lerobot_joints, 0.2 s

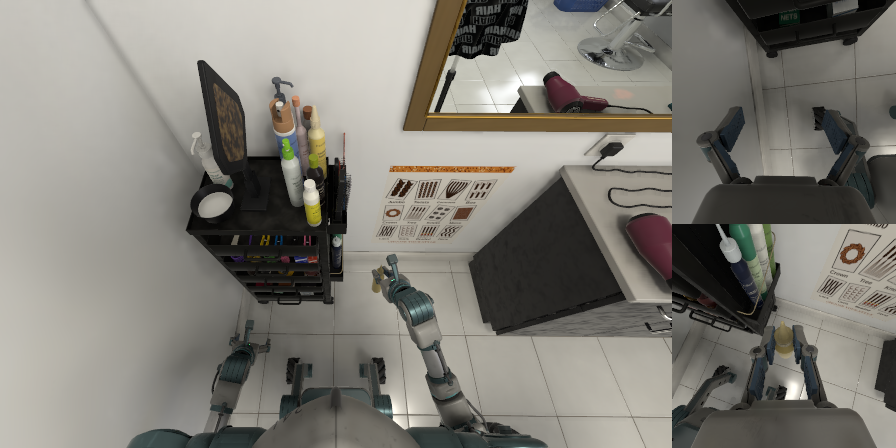R joints 7 13 -16 128 10 -75 2, 479 -142 648, 66 23 -71, 34 -94 1, 22. L joints -22 14 -3 116 0 -53 2, 309 291 444, 47 8 -88, -15 -98 -16, 96. Torso joints 189. Base. Head 0 60. Camera 185 1 1470, 50 0 -87, 0 -100 0
{"right_j1.pos": 7.2, "right_j2.pos": 12.8, "right_j3.pos": -15.5, "right_j4.pos": 128.4, "right_j5.pos": 9.7, "right_j6.pos": -75.0, "right_j7.pos": 2.5, "right_grip.pos": 23, "left_j1.pos": -22.1, "left_j2.pos": 13.8, "left_j3.pos": -2.6, "left_j4.pos": 115.5, "left_j5.pos": -0.4, "left_j6.pos": -53.3, "left_j7.pos": 1.7, "left_grip.pos": 100, "t1.pos": 189.3, "forward.pos": 0.0, "left.pos": 0.0, "turn_left.pos": 0.0, "pan.pos": -0.1, "tilt.pos": 59.9}

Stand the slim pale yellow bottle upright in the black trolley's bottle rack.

{"right_j1.pos": 11.6, "right_j2.pos": 16.4, "right_j3.pos": -15.9, "right_j4.pos": 124.7, "right_j5.pos": 19.9, "right_j6.pos": -72.8, "right_j7.pos": -3.7, "right_grip.pos": 17, "left_j1.pos": -22.1, "left_j2.pos": 13.8, "left_j3.pos": -2.6, "left_j4.pos": 115.5, "left_j5.pos": -0.4, "left_j6.pos": -53.3, "left_j7.pos": 1.7, "left_grip.pos": 100, "t1.pos": 189.3, "forward.pos": 0.0, "left.pos": 0.0, "turn_left.pos": 0.0, "pan.pos": -0.1, "tilt.pos": 59.9}
